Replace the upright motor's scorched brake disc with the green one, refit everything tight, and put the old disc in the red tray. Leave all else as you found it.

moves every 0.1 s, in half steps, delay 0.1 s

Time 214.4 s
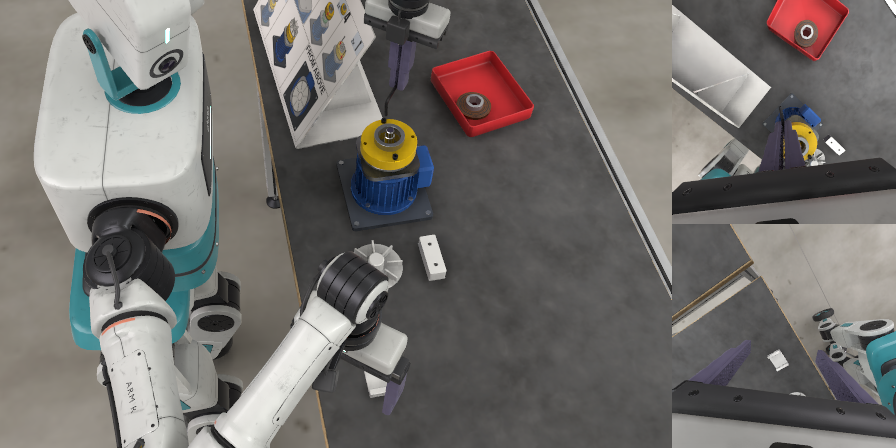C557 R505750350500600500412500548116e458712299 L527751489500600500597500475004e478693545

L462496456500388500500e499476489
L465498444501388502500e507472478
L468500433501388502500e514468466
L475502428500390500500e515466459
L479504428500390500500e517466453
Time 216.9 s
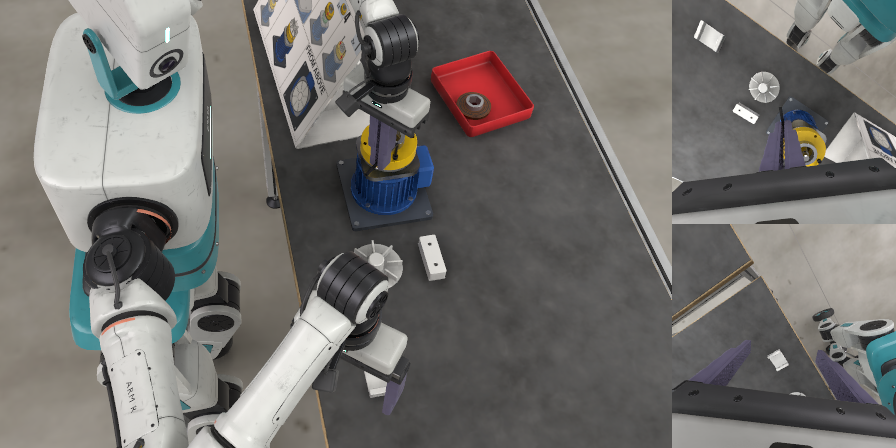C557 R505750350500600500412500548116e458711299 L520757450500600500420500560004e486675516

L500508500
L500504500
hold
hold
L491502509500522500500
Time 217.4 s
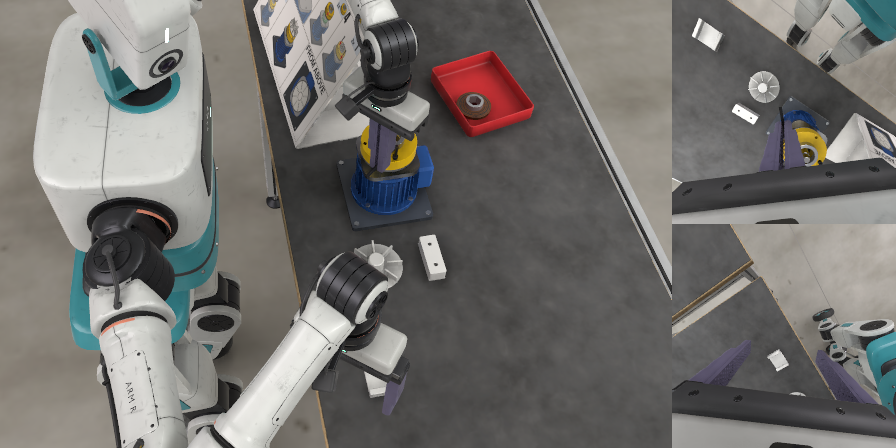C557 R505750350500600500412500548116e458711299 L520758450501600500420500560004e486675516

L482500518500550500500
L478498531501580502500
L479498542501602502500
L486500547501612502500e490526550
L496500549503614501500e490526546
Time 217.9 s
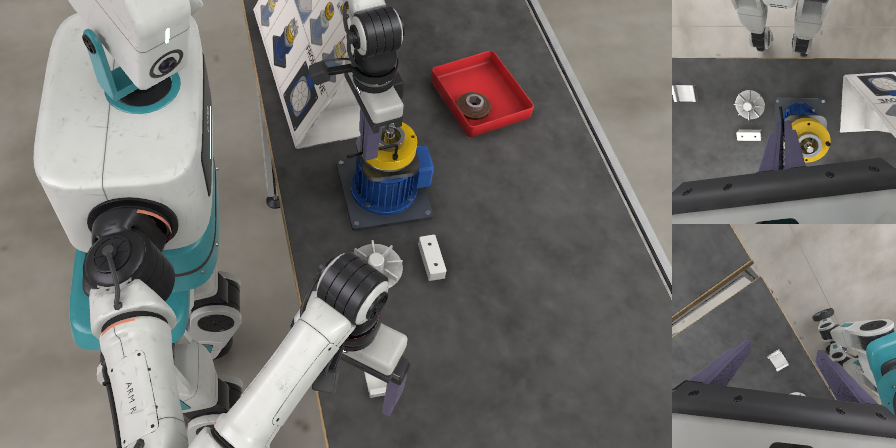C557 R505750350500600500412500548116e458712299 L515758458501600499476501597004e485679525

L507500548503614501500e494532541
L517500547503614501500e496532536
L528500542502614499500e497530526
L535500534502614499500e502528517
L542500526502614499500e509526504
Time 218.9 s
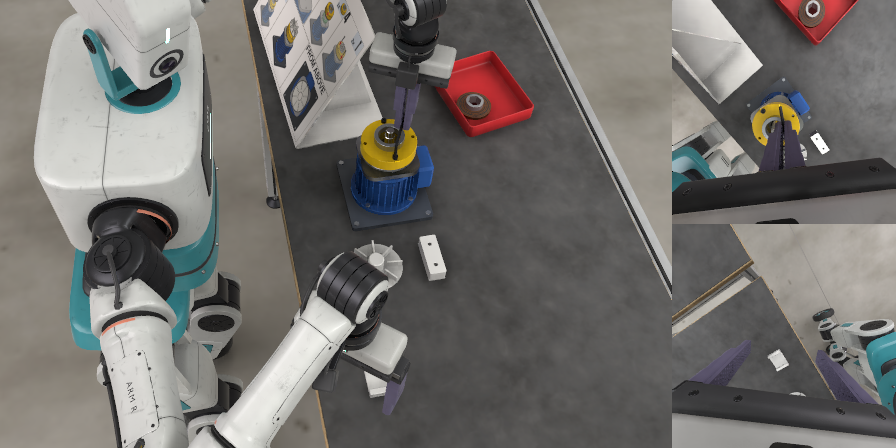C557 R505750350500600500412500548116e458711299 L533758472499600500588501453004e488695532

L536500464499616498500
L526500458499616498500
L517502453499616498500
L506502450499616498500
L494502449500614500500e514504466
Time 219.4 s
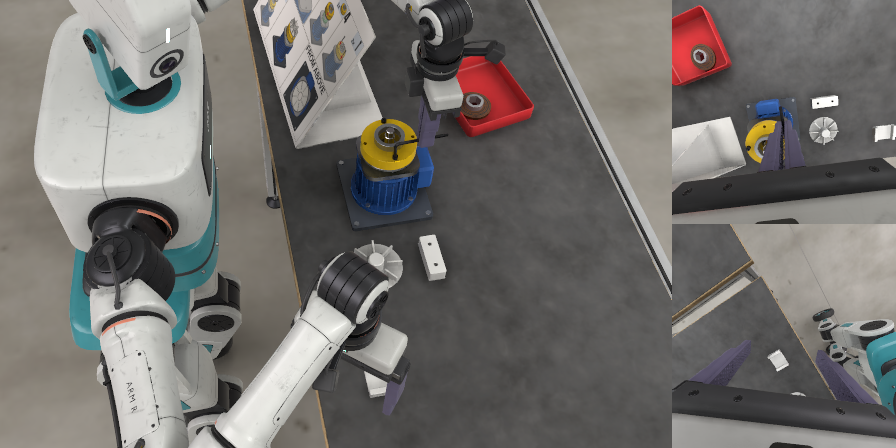C557 R505750350500600500412500548116e458712299 L540758462500600501509501400004e494698523

L485502452500612500500e511502472
L478502462498600501500e508504480
L479502472499578503500
L490502489499532503500
L501500502500492500500
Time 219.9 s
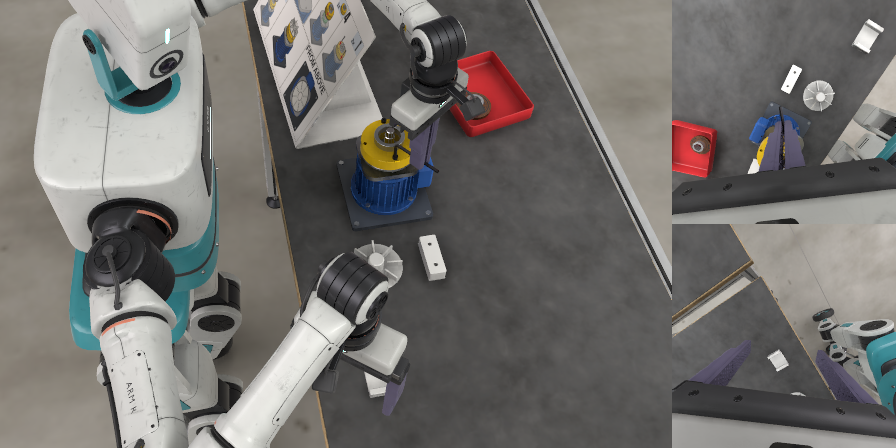C557 R505750350500600500412500548116e458712299 L536758452500600500430500429004e497699515

L503492505500486500500
L501486502500492500500
L504486507500482500500
L509492513500462500500
L514496527500432500500
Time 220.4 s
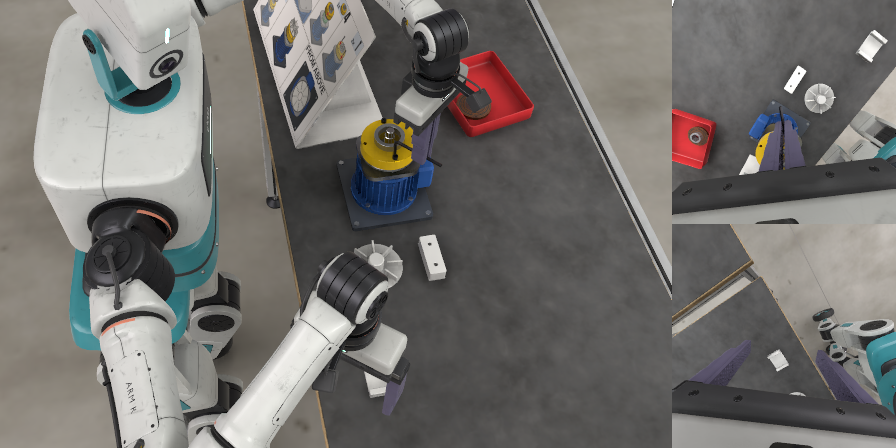C557 R505750350500600500412500548116e458712299 L537755454500600500446500416004e496698516

L513500538500406500500
L507500546500392500500
L499500547500388500500
L487500545499388498500e477484543
L477500543500386500500
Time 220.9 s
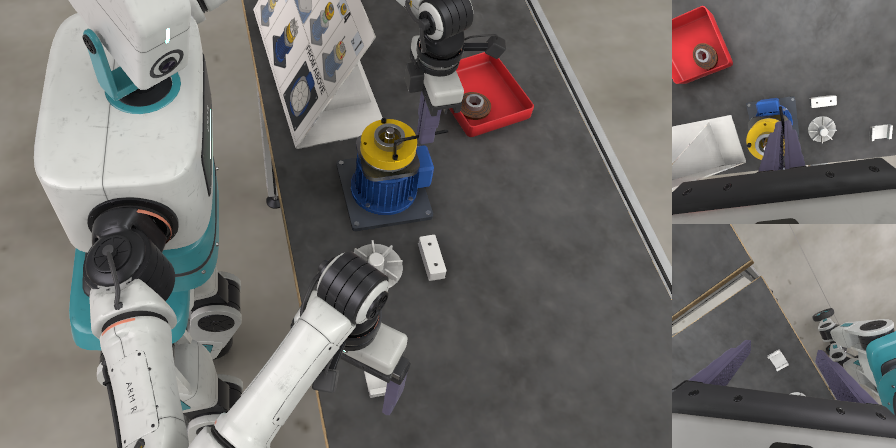C557 R505750350500600500412500548116e458712299 L538755466501600500541500409004e492696525

L469500536500386500500
L463500528500386500500
L456500520498386501500e472482534
L452500511498386501500e473478527
L451500500499386503500e480478517
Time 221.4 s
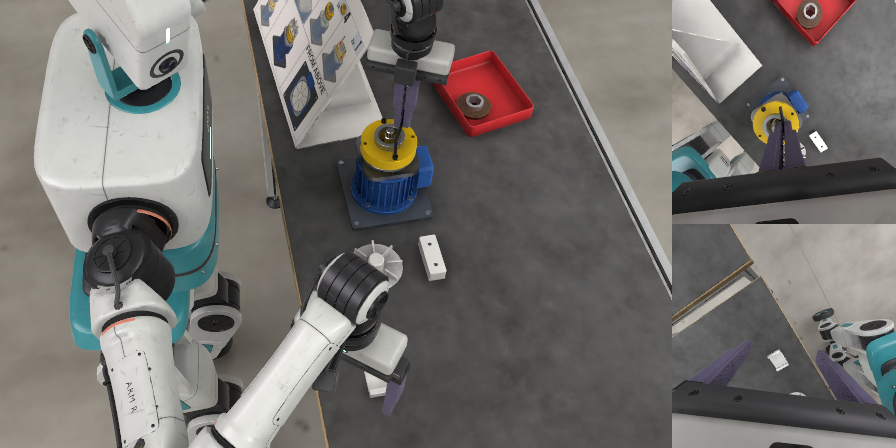C557 R505750350500600500412500548116e458712299 L527756473501600500600499495004e485691535

L453500488501384502500
L458500479500384500500
L460500471500386500500
L468500463498386501500e497468477
L477500455500386500500e501462466
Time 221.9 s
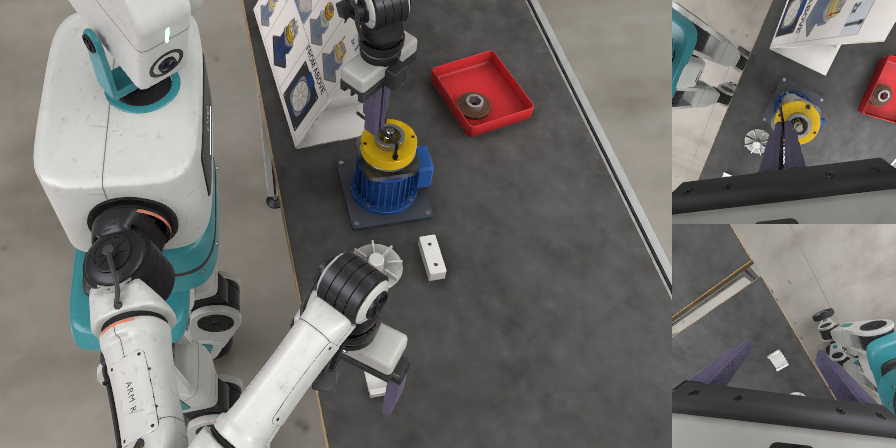C557 R505750350500600500412500548116e458712299 L516756466500600500551500586004e483684533

L487500453500386500500e506464459
L497500450500386500500e506466454
L509500451497384499500e506470450
L518500455499384498500e507472447
L527500461500386500500e506474445
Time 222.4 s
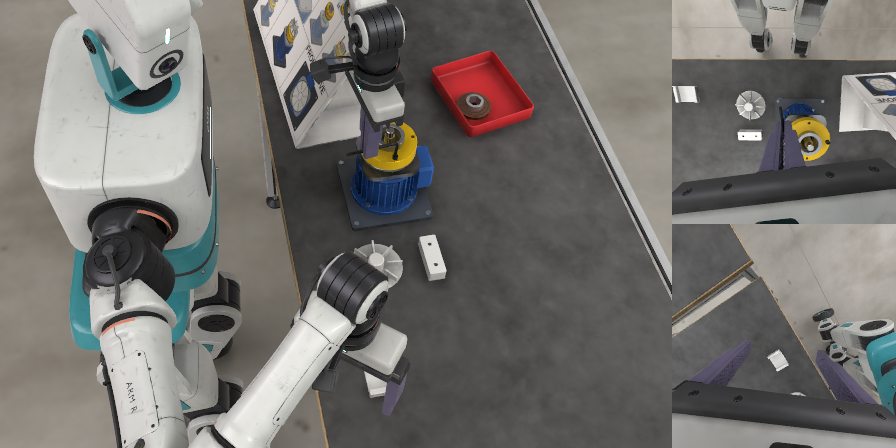C557 R505750350500600500412500548116e458711299 L516756453500600500446500584004e484675520

L535502467500390500500
L535500476499402498500
L530500485499422498500
L519500493499456498500
L506500499
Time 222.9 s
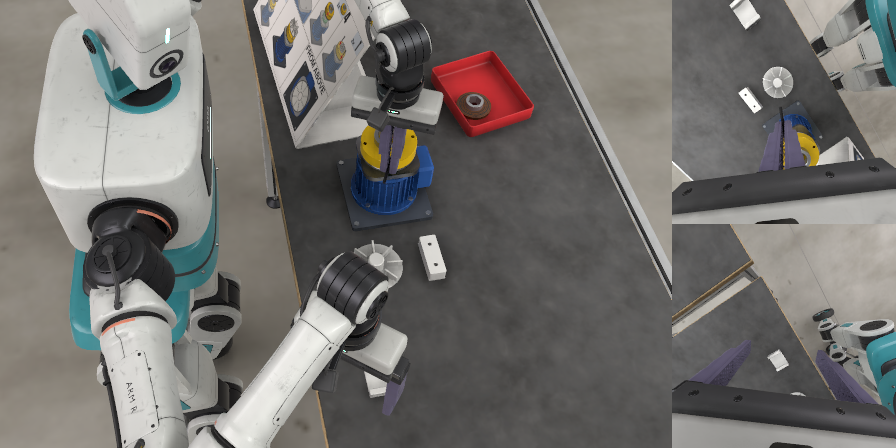C557 R505750350500600500412500548116e458712299 L524756447500600500402500521004e485671509

L501500502500498500500
hold
hold
L501500502
L503502505500498500500
L503504505
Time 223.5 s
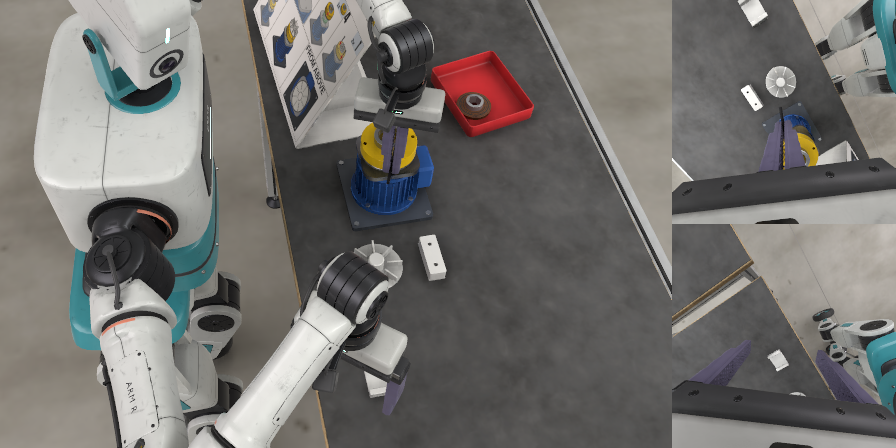C557 R505750350500600500412500548116e458712299 L524756448500600500402500520004e485671510

L501506502
L500508500
L500508500
hold
hold
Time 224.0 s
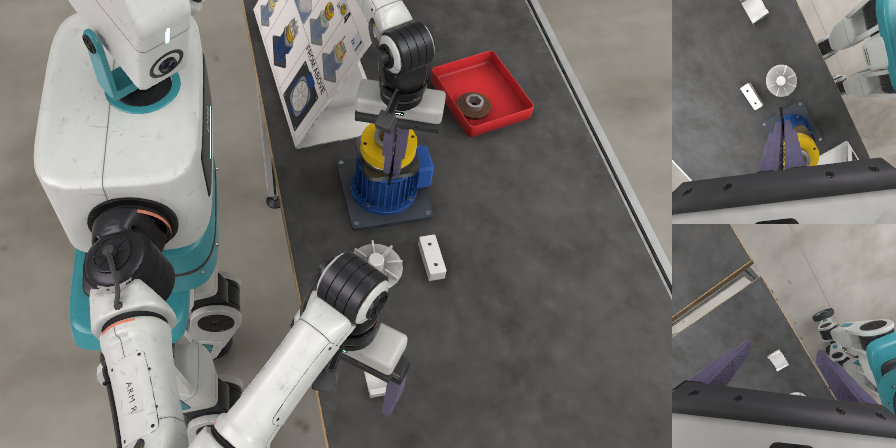C557 R505750350500600500412500548116e458712299 L525758448500600500402500519004e486672510

hold
L488500504500522500500
L477500507500548500500
L468500516500576500500
L463500525501598502500
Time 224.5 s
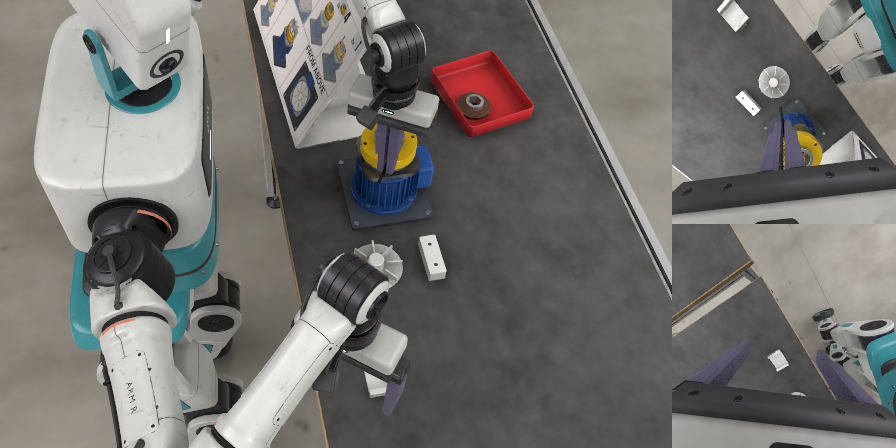C557 R505750350500600500412500548116e458712299 L522758449501600500410501543004e485672512

L468500534502608504500
L475500540502610504500
L484500544501610502500e493526548
L492502547501610502500e490524547
L504502547501610502500e492530542
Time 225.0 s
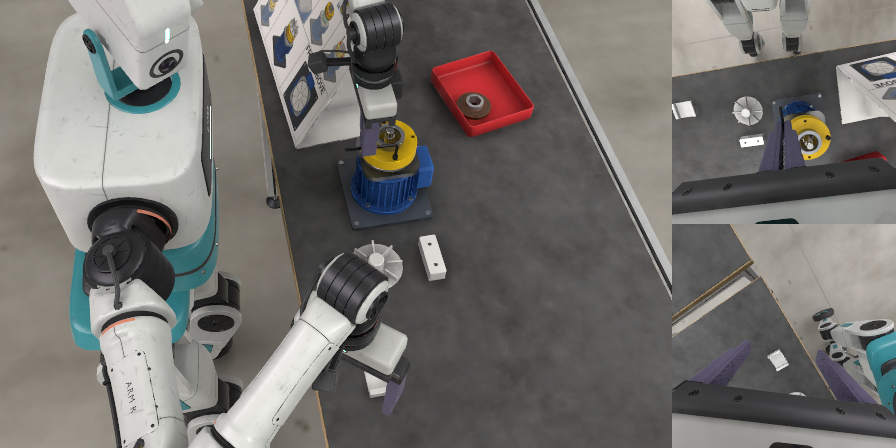C557 R505750350500600500412500548116e458712299 L515758460500600500492500600004e484679526

L512502546501612502500e494532537
L524502542502612499500
L532502536502610499500
L539500527502610499500
L543502519502612499500e513522498
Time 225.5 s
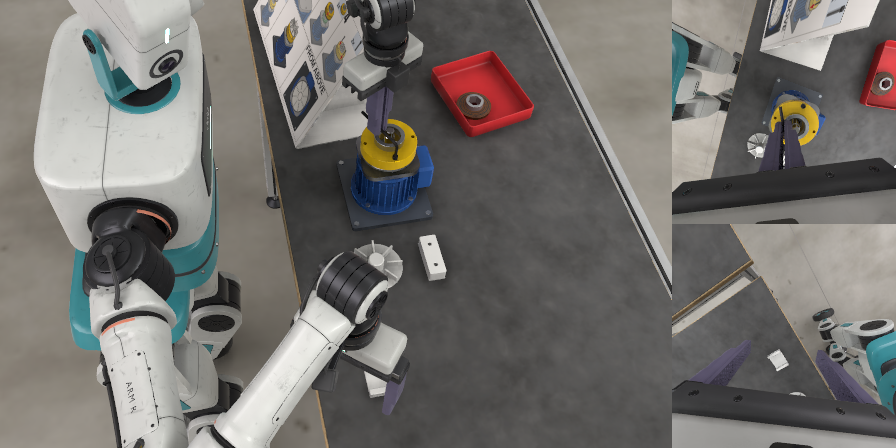C557 R505750350500600500412500548116e458712299 L520758471499600500583501556004e483688536

L547502508500612500500e515518490
L547502499500612500500e519518484
L546502488499612498500e522520478
L544502480499612498500e525516469
L538502469499612498500e523512466
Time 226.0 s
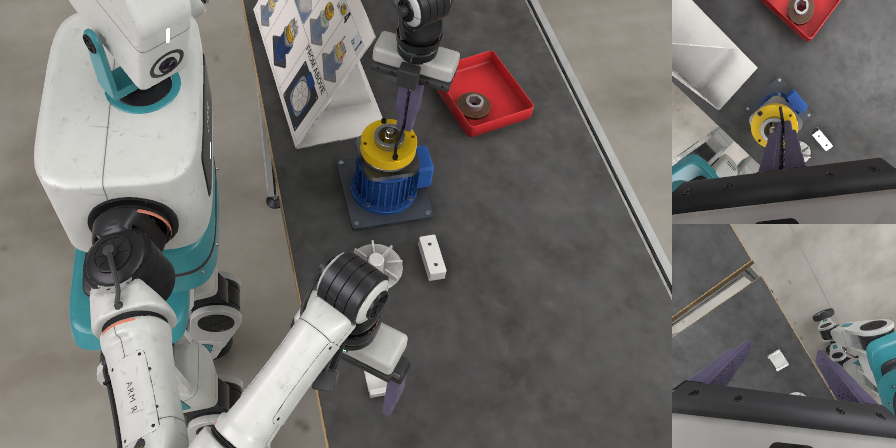C557 R505750350500600500412500548116e458712299 L534758471499600500584501445004e489695531

L532500461499612498500
L522502455499612498500
L513502451499612498500
L501502450498612501500
L493502450498608501500
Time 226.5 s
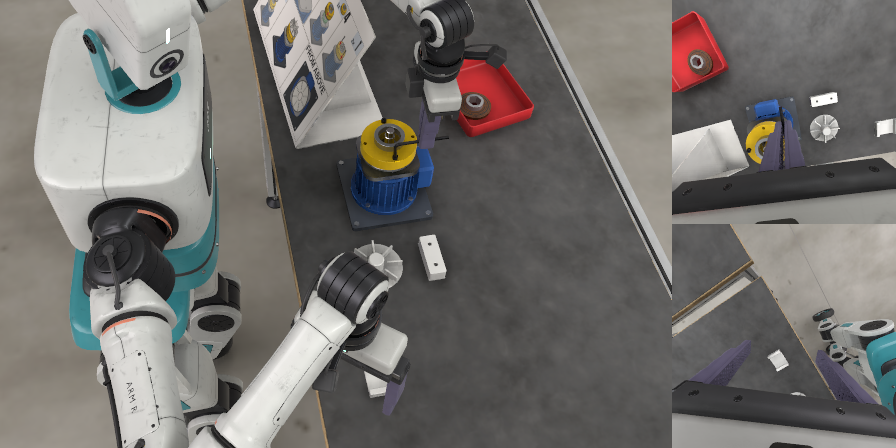C557 R505750350500600500412500548116e458712299 L540758461500600501503501400004e494697522

L485502458498596501500
L484502468498574501500
L491502487500532500500
L498500501500494500500
L502494504498486501500e496488504
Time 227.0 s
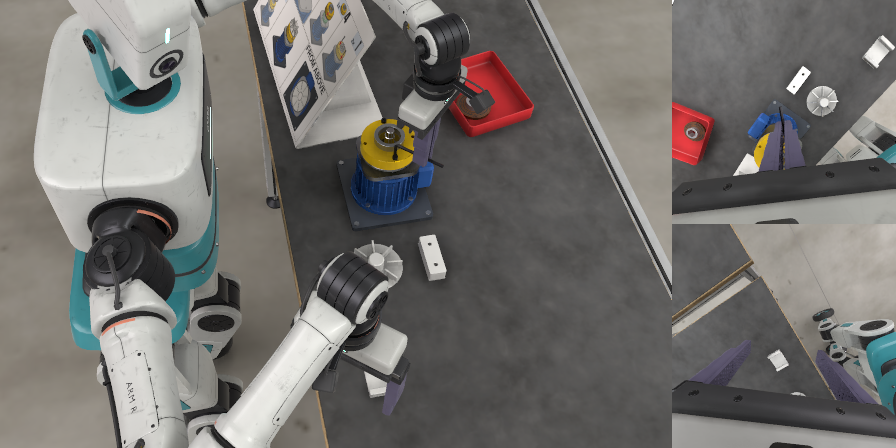C557 R505750350500600500412500548116e458712299 L538758454500600501447501415004e497700516

L499488503498490501500
L501486506500480500500
L507490514502462499500
L509496527500434500500
L507500539500408500500
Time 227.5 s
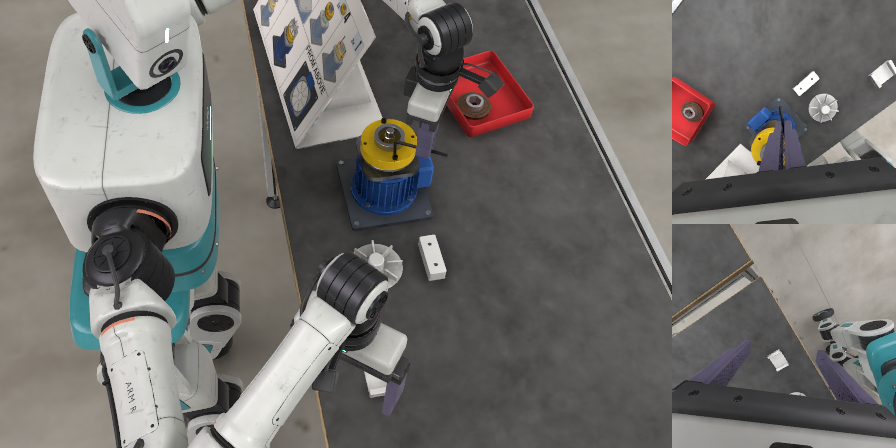C557 R505750350500600500412500548116e458711299 L539756458500600500477500403004e495697518

L498500546500392500500
L490498546500388500500
L481500541500388500500
L472500537500386500500e473482540
L464500530500386500500e472478537
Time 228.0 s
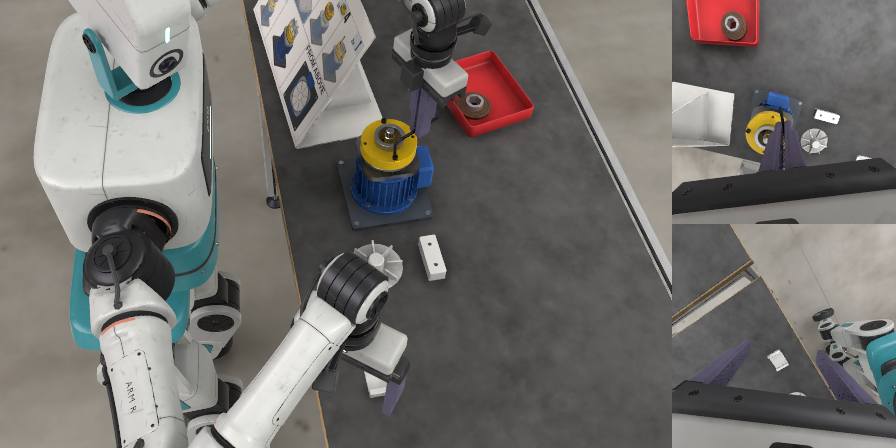C557 R505750350500600500412500548116e457711299 L535756470501600500574500432004e490694529

L457500522500386500500e472482534
L454500512500386500500e477482525
L452500502499384503500e477478521
L453500490498384501500
L454500481500386500500
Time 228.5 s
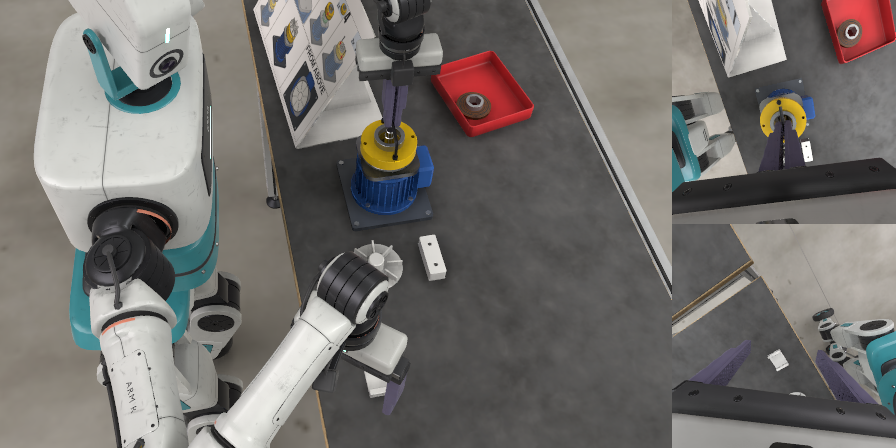C557 R505750350500600500412500548116e458712299 L523756472500600500594500535004e483688536

L460500471500386500500
L468500463498386501500e497466477
L476500458498386501500
L485500454500384500500
L495500451500384500500
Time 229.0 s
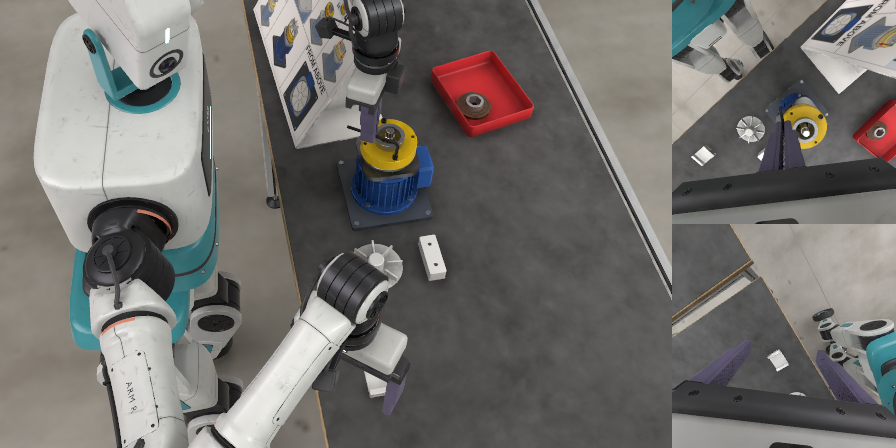C557 R505750350500600500412500548116e458712299 L515756461500600500513500599004e483680529

L507500452500386500500e507466447
L518500455500386500500e505468444
L526500458499386498500e503472445
L534500465499386498500
L540500473499388498500
